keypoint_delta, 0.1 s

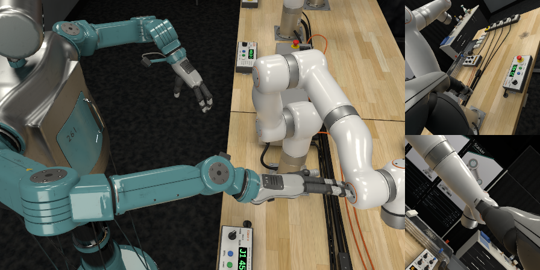R 188 673 450, 47 88 -1, 88 -47 -3, 30, tips 55 104 74, 27 144 97, 4 154 102. L -55 760 911, 0 100 0, -80 0 60, 96, tips 15 12 123, 21 -105 124, 4 -106 125. Camera 2088, -2 71 71, 100 2 0

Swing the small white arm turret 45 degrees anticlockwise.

R498498499495503500503499500t501500500i499500500m501501499 L500500500t500500501i500500500m500500500
